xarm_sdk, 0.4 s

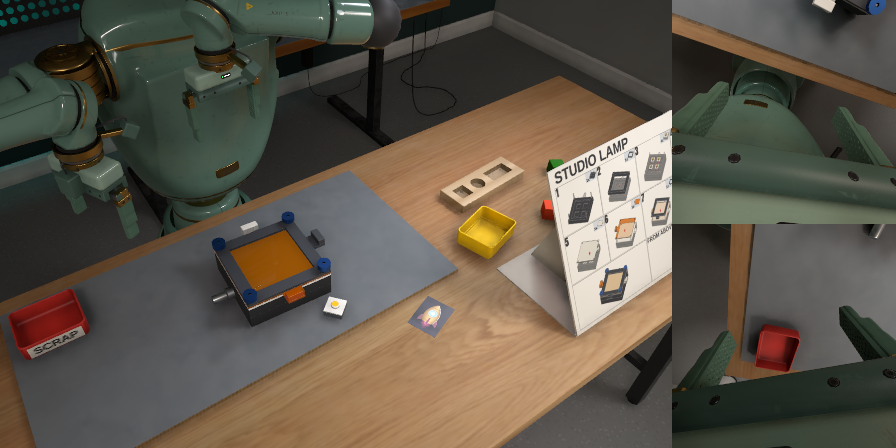R 327 -317 189, 0 -1 -100, 94 35 0, 110. L 279 -45 234, 0 0 -100, -1 -100 0, 110. Base. Camera 1107 -466 828, -56 46 -69, 64 77 -1
right.set_servo_cartesian([326.6, -317.1, 189.4, -179.8, 0.4, 110.4])
right.set_gripper_position(850)
left.set_servo_cartesian([279.0, -45.3, 234.1, 180.0, 0.0, -0.5])
left.set_gripper_position(850)
base.move(0.0, 0.0, 0.0)

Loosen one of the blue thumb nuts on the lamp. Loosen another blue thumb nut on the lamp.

right.set_servo_cartesian([333.9, -298.5, 180.4, -179.8, 0.3, 104.3])
right.set_gripper_position(541)
left.set_servo_cartesian([290.3, -45.3, 228.5, 179.9, 0.7, -11.0])
left.set_gripper_position(541)
